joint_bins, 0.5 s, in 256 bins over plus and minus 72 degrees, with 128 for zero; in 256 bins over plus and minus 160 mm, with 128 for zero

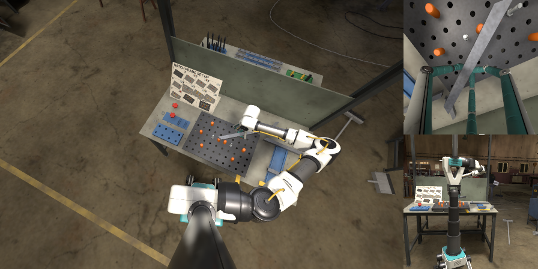R joints 78 54 -104 118 72 -73 53, 485 -230 962, 0 0 -100, 97 24 0, 14, tips 0 -26 198, 7 5 196, -3 6 197. Torso joints 543. Base. Camera 31 -5 2042, 36 4 -93, 11 -99 -1

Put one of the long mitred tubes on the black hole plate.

125 117 132 123 128 125 164 37 128 128 128 128 128 128 128 128 128 129 128 128 128
